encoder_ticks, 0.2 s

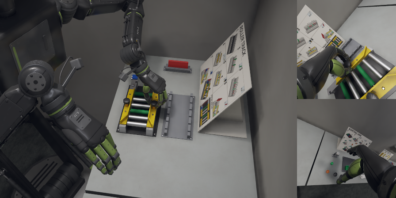R joints 82 49 -48 112 -115 104 -131, 488 -229 373, 0 0 -100, 100 0 0, 96, tips 15 -12 123, 21 106 124, 4 106 125, -13 107 122, -28 104 102. L joints 57 67 -85 129 28 -68 79, 406 247 81, -1 0 -100, -100 -7 1, 20, tips 16 -30 124, 24 -64 126, 6 -66 125, -10 -40 62, -21 -39 56. Torso joints 460. Base. Camera 807 -580 991, -33 64 -70, 88 47 1
2976,2608,1502,3327,744,3230,562,96,15,-12,123,21,106,124,4,106,125,-13,107,122,-28,104,102,2698,2814,1084,3521,2362,1271,2945,20,16,-30,124,24,-64,126,6,-66,125,-10,-40,62,-21,-39,56,460,0,0,2048

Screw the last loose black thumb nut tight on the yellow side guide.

2976,2608,1502,3327,744,3230,562,96,15,-12,123,21,106,124,4,106,125,-13,107,122,-28,104,102,2738,2874,1048,3491,2456,1474,2697,5,16,-42,121,23,-56,124,5,-60,122,-10,-40,60,-20,-39,55,460,0,0,2048
